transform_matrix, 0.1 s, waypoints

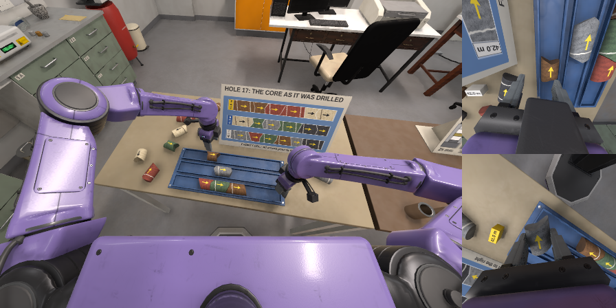R 325 -210 102, 0 -1 -100, -57 82 -1, 45. L 538 91 97, -1 0 -100, -94 35 1, 58. Base. Head 0 59. Camera 119 1 696, 51 0 -86, 0 -100 0
right matrix: -0.824 -0.566 0.002 0.325 -0.566 0.824 -0.009 -0.210 0.004 -0.008 -1.000 0.102; gripper: 0.045
left matrix: -0.351 -0.936 -0.009 0.538 -0.936 0.351 -0.004 0.091 0.007 0.007 -1.000 0.097; gripper: 0.058
base: 0.000 0.000 0.000
head: 0.002 1.029

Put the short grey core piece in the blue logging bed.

right matrix: -0.286 -0.958 0.006 0.330 -0.958 0.286 0.000 -0.112 -0.002 -0.005 -1.000 0.092; gripper: 0.034
left matrix: -0.508 -0.861 -0.001 0.634 -0.861 0.508 -0.004 0.133 0.004 -0.001 -1.000 0.082
head: 0.007 1.022
